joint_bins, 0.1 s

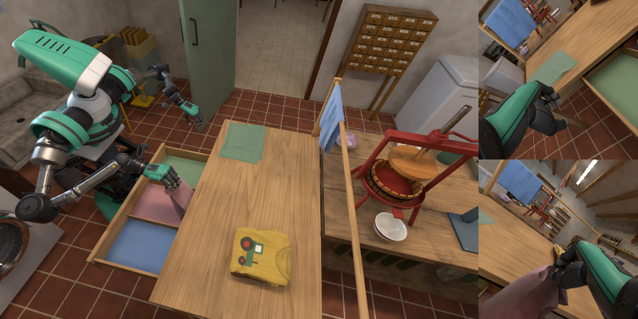R joints 51 69 -38 132 18 -61 64, 583 -231 938, 56 0 -83, 83 0 56, 0, tips 16 36 125, 22 50 126, 4 50 127, -12 47 122, -28 49 109. L joints 69 69 -51 134 52 -78 55, 495 197 883, 7 -1 -100, -99 9 -7, 31, tips 15 -24 125, 21 -69 126, 4 -70 125, -13 -70 122, -27 -72 109. Torso joints 155. Base. Camera 924 -701 1732, -11 64 -76, 97 22 5

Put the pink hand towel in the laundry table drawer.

124 131 128 131 125 129 132 1 128 128 128 128 128 128 128 128 128 128 128 128 128 128 128 128 128 128 128 128 128 128 83 128 128 128 128 128 128 128 128 128 128 128 128 128 128 128 128 128 128 128
